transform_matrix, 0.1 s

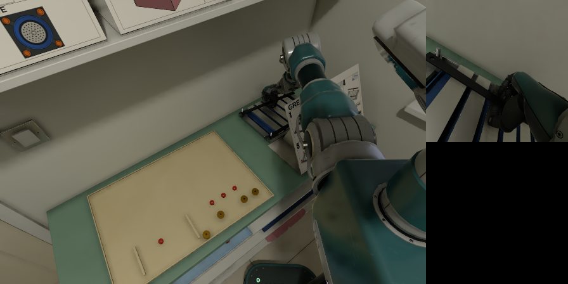R 64 -803 875, 0 0 -100, 49 -87 0, 14, tips 17 26 106, 17 67 107, 6 43 74, -10 40 66, -21 39 59. Base. Camera 259 112 1649, 8 -65 -76, -100 -4 -7
matrix: 0.873 0.487 0.003 0.064 0.487 -0.873 -0.002 -0.803 0.001 0.003 -1.000 0.875; gripper: 0.014; thumb: 0.017 0.026 0.106; index: 0.017 0.067 0.107; middle: 0.006 0.043 0.074; ring: -0.010 0.040 0.066; little: -0.021 0.039 0.059
base: 0.000 0.000 0.000

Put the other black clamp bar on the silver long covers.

matrix: 0.874 0.487 0.002 0.064 0.487 -0.874 -0.001 -0.803 0.001 0.002 -1.000 0.874; gripper: 0.008; thumb: 0.017 0.031 0.106; index: 0.017 0.063 0.108; middle: 0.006 0.044 0.075; ring: -0.010 0.040 0.067
